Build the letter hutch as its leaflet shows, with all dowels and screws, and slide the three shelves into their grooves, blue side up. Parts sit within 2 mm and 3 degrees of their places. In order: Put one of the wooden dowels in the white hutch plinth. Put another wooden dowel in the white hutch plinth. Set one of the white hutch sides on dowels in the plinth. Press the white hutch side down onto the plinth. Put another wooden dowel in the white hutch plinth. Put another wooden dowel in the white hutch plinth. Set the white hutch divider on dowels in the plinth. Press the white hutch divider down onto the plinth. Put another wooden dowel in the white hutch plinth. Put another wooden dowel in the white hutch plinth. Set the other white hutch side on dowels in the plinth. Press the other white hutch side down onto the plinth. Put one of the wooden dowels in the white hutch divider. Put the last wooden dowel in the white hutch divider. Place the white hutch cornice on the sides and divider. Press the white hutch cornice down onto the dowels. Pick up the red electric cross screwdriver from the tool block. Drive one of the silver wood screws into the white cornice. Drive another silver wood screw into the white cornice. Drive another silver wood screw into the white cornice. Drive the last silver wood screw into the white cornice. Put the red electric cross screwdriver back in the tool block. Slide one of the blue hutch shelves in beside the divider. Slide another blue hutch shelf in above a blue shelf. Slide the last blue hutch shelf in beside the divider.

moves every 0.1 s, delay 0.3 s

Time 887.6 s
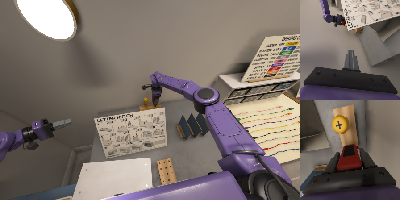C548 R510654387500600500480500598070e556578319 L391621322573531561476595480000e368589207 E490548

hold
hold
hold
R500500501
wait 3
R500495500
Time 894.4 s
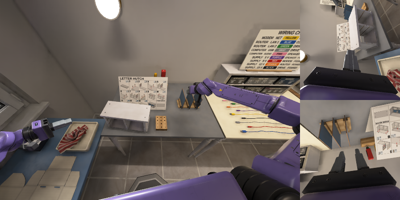C548 R572625383501576565400500501033e621565283 L391621322573531561476595481000e367589209 E490548

B452500494
B449501493
B455501493
B467500496
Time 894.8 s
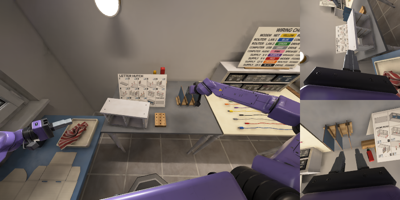C548 R572626382501577564400500501033e621565282 L392622321573531561476595480000e368589207 E490548

B485500500
hold
hold
hold
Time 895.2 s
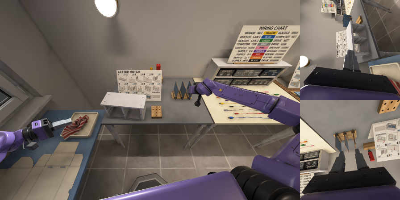C548 R571625383501576565400500501033e620565283 L391621323573531562476595481000e367590209 E490548

hold
hold
hold
hold
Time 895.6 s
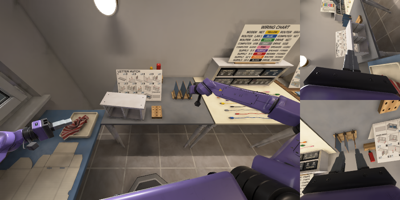C548 R572626382501577564400500501033e621565281 L391621322573531561476595480000e367589207 E490548

hold
hold
hold
hold
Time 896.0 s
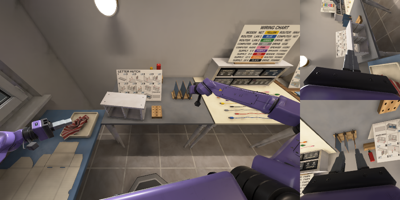C548 R572626382501577564400500501033e621565281 L392621322573531561476595480000e368589207 E490548

R500504500e500504500 L500504500e500504500
R500511501e500511500 L500511501e500511500
R500520500e500519500 L500519500e500519500
R500526500e500524500 L500526500e500523500
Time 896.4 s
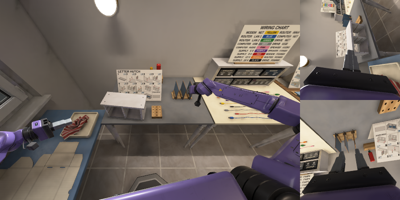C548 R572625383501576564400500501033e621565282 L391621322573531561476595480000e367589208 E490548

R500530500e500525501 L500530500e500524501
R500526500e500523501 L500526500e500522501
R500521500e500520500 L500521500e500520500
R500519500e500520499 L500520500e500520500
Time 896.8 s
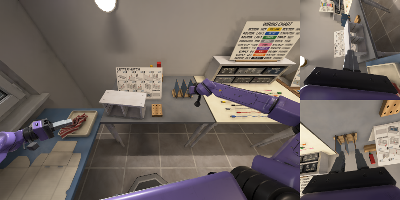C548 R572626382501577564400500501033e621564282 L391622322573531561476595480000e367588207 E490548

R500521499e500521500 L500521500e500522500
R500521499e500521500 L500520500e500521500
R500521500e500521500 L500520500e500521500
R500520500e500521500 L500520500e500521500
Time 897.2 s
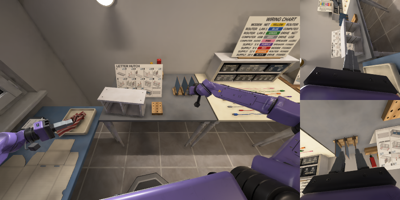C548 R572627382501577564400500501033e621566282 L392623322573531561476595480000e367589208 E490548

R500516500e500521499 L500516500e500521499
Re500514499 Le500515499
hold
hold
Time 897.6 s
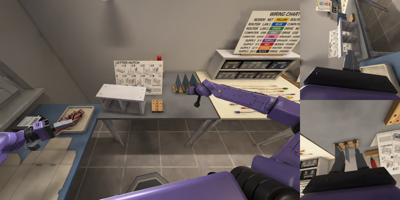C548 R572627382501577564400500501033e621565282 L391623322573531561476595480000e367589208 E490548

hold
L500501500
L500501500
R500501501
R499502504501500500500
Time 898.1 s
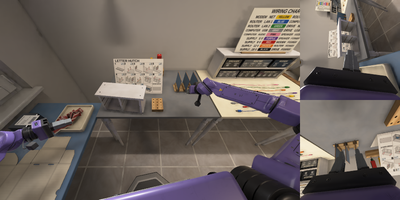C548 R572625382501577564400500501033e621565282 L391621322573531561476595480000e367589207 E490548

R497503510503500500503
R494507521506500500500
R492510531508500500497
R491513537510500500500
R490513540511500500500
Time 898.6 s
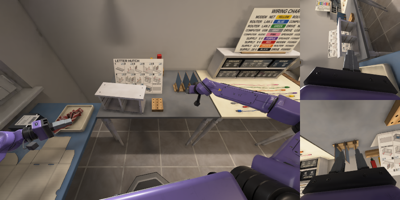C548 R571626384501576565400500501033e620565283 L391621322573531561476595480000e367589208 E490548

R490514541512500500500
R490514540512500500500
R492516537510500500500e479516523
R493517533507500500503
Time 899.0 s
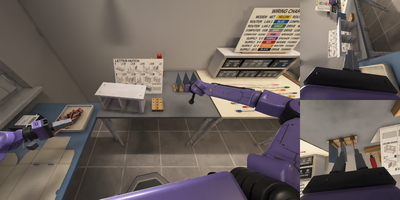C548 R568631399501567575400500501030e611564295 L391621322573531561476595480000e367589207 E490548

R497515525
R499512516502500500495
R501506507
hold
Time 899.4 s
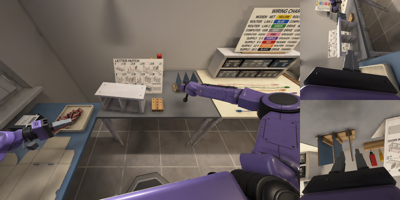C548 R565637412502558581400500502033e603569303 L391621322573531561476595480000e367589207 E490548

hold
hold
R500500501
R500501502500499500503
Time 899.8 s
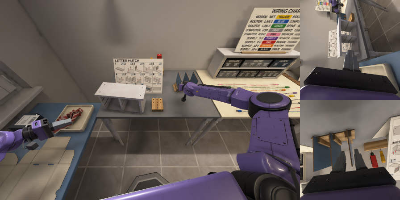C548 R565639415502557582400500502028e602571304 L391621322573531561476595480000e367589207 E490548

R500502503
R501504506500499501492
R501507510
R501510513500500501497
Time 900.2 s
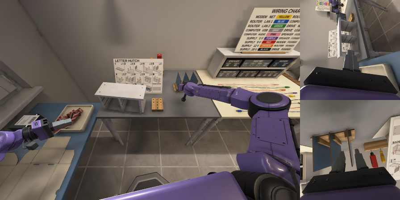C548 R565639416501557582400500501031e602571305 L391621322573531561476595480000e367589207 E490548

R500511514
R500509512500500500500
R500506508
R500503505
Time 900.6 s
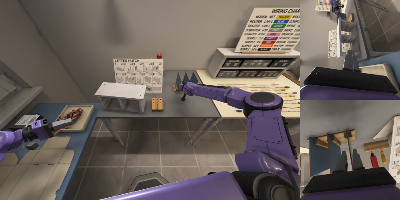C548 R565642420500557582400499501020e598573307 L391621322573531561476595480000e367589207 E490548

hold
R501501500500500500503
hold
R500500500500500500496
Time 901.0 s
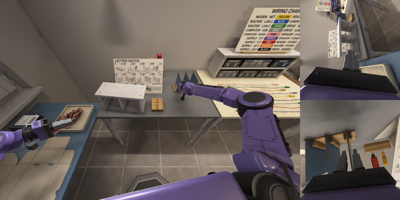C548 R565644422500557582400499501020e595574309 L391621322573531561476595480000e367589207 E490548

hold
hold
hold
hold
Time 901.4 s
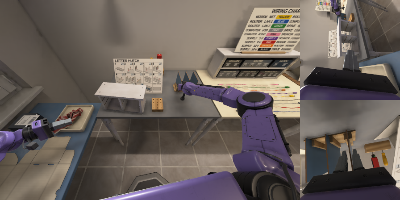C548 R565644422500557582400499501019e595574309 L391621322573531561476595480000e367589207 E490548

hold
hold
hold
R500499499
R500498499
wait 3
R501500500500500500490
R500500500
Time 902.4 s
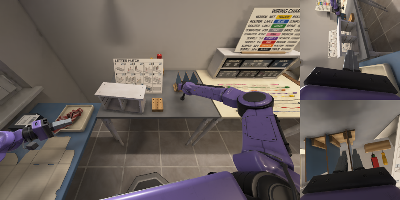C548 R565644422500557582400499500019e596574309 L391621322573531561476595480000e367589207 E490548

hold
hold
R499500500500500500491
hold
hold
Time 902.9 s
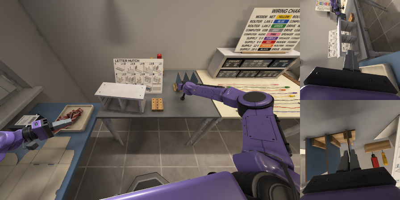C548 R565644422500557582400499500009e596574309 L391621322573531561476595480000e367589207 E490548

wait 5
R500497500
R501495499
R501489498
R500485496
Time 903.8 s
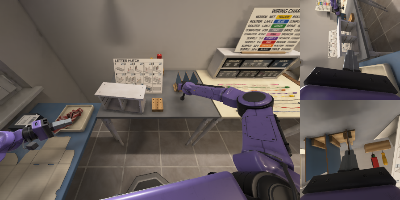C548 R565644422500557582400500501003e595574309 L391621322573531561476595480000e367589207 E490548

R499483495
R499483494
R500487495e507496496
R500490497
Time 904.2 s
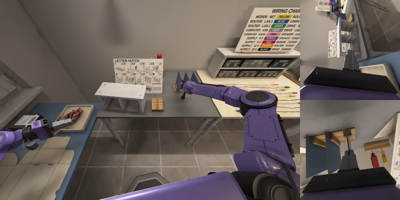C548 R565641421500557582400499501003e597572308 L391621322573531561476595480000e367589207 E490548

hold
hold
hold
R499499495501500502500
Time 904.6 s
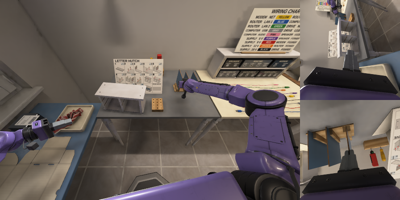C548 R565636420500557582400500500003e599570306 L391622322573531561476595480000e367589208 E490548

R497499489501500504500
R495499479501500508500
R494498470501501512500
R493498463501501515500
